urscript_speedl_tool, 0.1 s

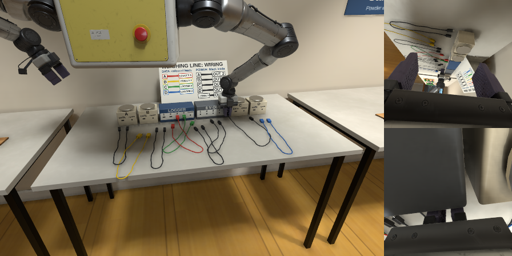R 185 490 1099, 0 100 1, 99 0 15, 12. L -575 240 941, 47 88 7, -15 0 99, 94. Base. Camera 1270, -1 47 88, 100 2 0

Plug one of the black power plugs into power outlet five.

speedl(in_tool([0.000, 0.000, 0.000, 0.00, 0.00, 0.00]), a=5) # right
rq_move(182) # right
speedl(in_tool([0.000, 0.000, 0.000, 0.00, 0.00, 0.00]), a=5) # left
rq_move(0) # left
set_base([0.000, 0.000, 0.00])
